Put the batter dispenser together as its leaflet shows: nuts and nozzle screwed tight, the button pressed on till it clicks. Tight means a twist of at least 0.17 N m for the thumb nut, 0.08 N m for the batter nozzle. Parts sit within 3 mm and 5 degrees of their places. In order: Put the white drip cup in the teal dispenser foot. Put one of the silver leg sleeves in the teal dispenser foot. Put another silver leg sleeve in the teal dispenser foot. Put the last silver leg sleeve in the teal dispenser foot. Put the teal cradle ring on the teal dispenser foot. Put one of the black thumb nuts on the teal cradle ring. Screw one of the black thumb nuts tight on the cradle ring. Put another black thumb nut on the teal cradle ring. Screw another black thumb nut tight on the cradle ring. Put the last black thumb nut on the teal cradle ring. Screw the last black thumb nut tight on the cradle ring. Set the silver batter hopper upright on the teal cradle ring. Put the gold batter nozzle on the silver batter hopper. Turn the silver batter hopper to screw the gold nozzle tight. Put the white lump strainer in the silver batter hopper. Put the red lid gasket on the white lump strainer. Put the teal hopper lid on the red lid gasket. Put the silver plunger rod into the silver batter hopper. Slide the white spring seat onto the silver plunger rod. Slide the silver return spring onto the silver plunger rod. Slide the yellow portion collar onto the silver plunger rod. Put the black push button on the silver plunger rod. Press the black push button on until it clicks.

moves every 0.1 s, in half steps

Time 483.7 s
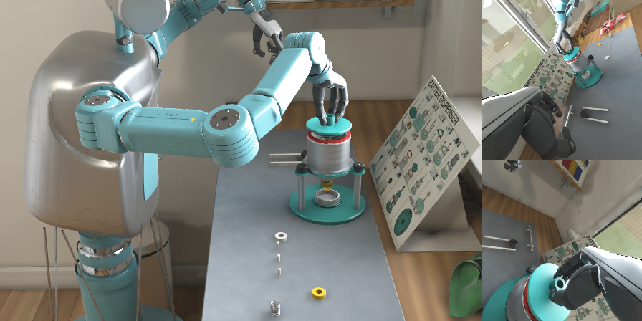C527 R542657611500600501573499568018t516529624i524562626m507563625e485633538 L511650700500600500426500568013t517473606i517433607m507457574e448632763

hold
hold
R501506497502500499500
R500514496
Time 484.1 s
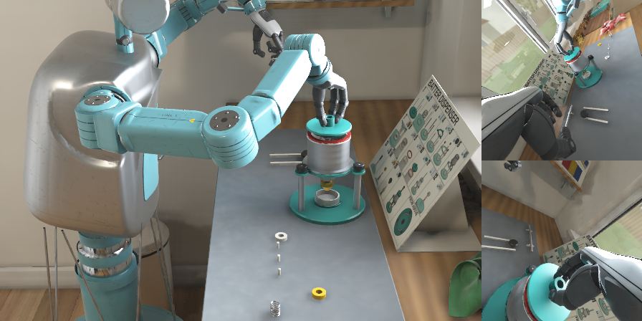C527 R542658610501600501573498568018t516529624i524562626m507563625e485634537 L511650700500600500426500568013t517473606i517433607m507457574e448632763

R503518496502500499500
R504520498
R500514500
hold
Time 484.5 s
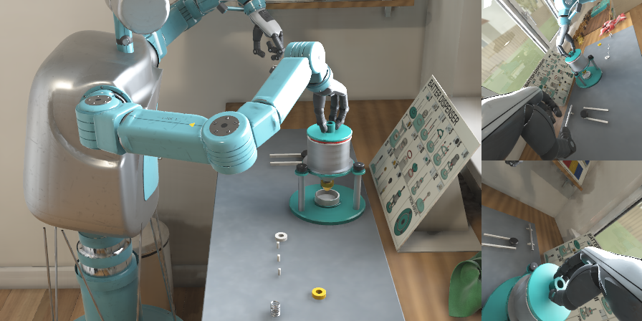C527 R542661610501600502573498568018t516529624i524562626m507563625e485636536 L511650700500600500426500568013t517473606i517433607m507457574e448632763

R500500500
hold
Rt500509498i499494499m500496499
Rt500503499i500498499m500499499
Rt500499500i500501500m500501500
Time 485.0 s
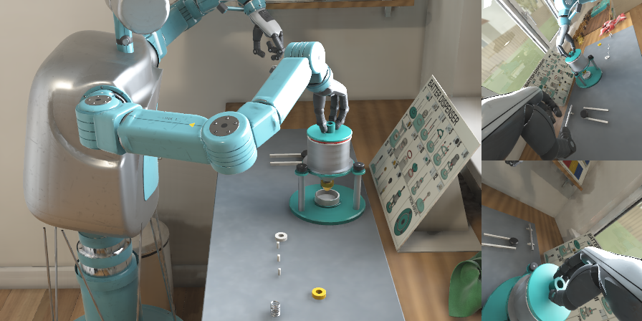C527 R542661610501600502573498568019t516529624i524563626m507563625e485636536 L511650700500600500426500568013t517473606i517433607m507457574e448632763

Rt500499500m500501500
Rt500499500i500502500m500502500
Rt500498500i500503500m500502500
Rt500494500i500507500m500506500
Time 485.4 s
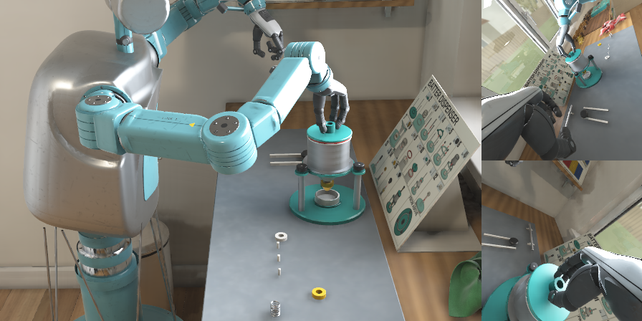C527 R542661610501600502573498568024t516526624i524566626m507565625e485636536 L511650700500600500426500568013t517473606i517433607m507457574e448632763

Rt500492500i500509500m500508500
Rt500495500
Ri499503500
Rt499500500
hold
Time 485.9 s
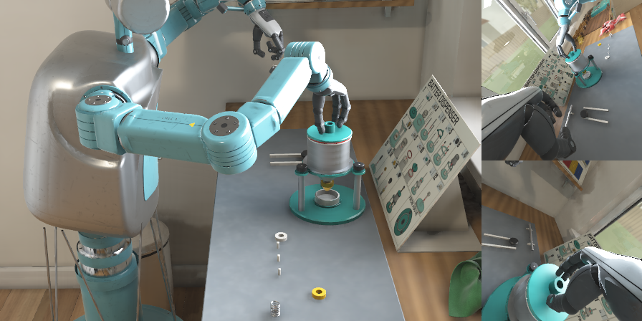C527 R542661610501600502573498568037t515521624i524573626m507573625e485636536 L511650700500600500426500568013t517473606i517433607m507457574e448632763

R500498500 L502504499
R500482500 L516518492500494500500
R498466496 L531536482500486500500
R488454481e492472489 L548554470500480500500
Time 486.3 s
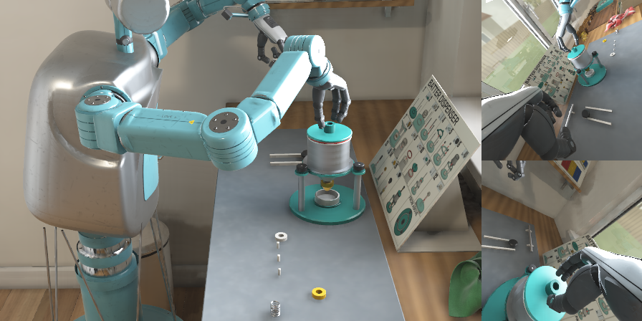C527 R541656610501600502573498568037t515521624i523573626m507573625e485634537 L515655697500600500422500563013t517473606i517433607m507457574e450632762

R476452463500502500500 L557566463499476498500
R461468439500504500500 L564570462499472498500
R449488420501504502500 L566572463500472500500e557510470
R443498413499504503500 L565572461500472500500e558512468
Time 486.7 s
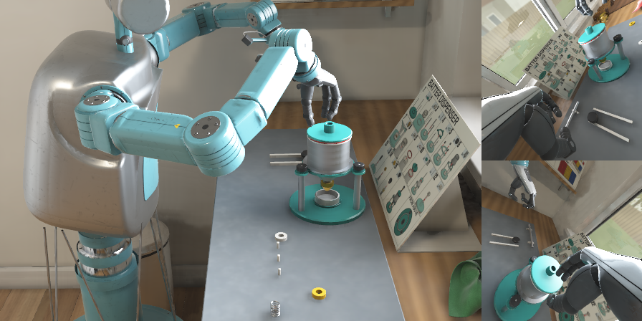C527 R533650596501600502575498566037t515521624i523573626m507573625e478632526 L529670689499600500412499547013t517473606i517433607m507457574e461634757

R441500413499504503500 L564572462501472497500e557514463
R441500413498504501500 L565572464501472497500
R440500412498504501500 L566574463499472498500
R439498410499504503500 L566576463499472498500
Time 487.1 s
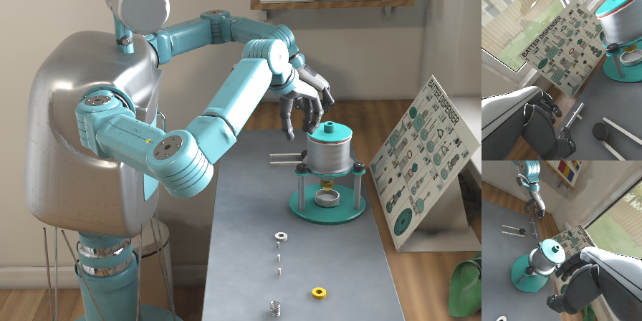C527 R520650577501600501577498564037t515521624i523573626m507573625e463634512 L542685681499600500404499528013t517473606i517433607m507457574e474638749

R437496411499504503500 L565576461499472498500
R441496413499504503500e410496453 L565572459501472497500
R446500418499504503500e412500461 L560566459501474497500
R456500433e430502474 L547554469501478497500
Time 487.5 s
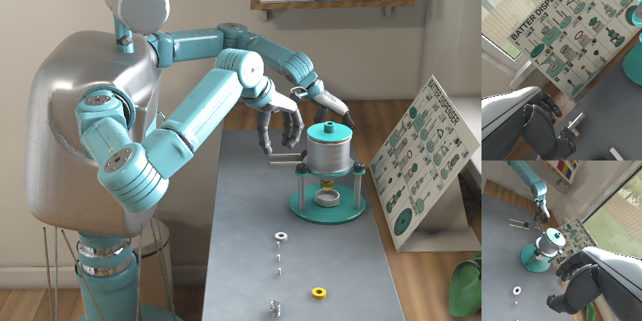C527 R508650559500600501579499561037t515521624i523573626m507573625e444634501 L555700673499600500400499509013t517473606i517433607m507457574e485645735

R466502452498502501500e446500483 L534540480499484498500
R481500476e471498493 L519522490
hold
L500502500502498499500
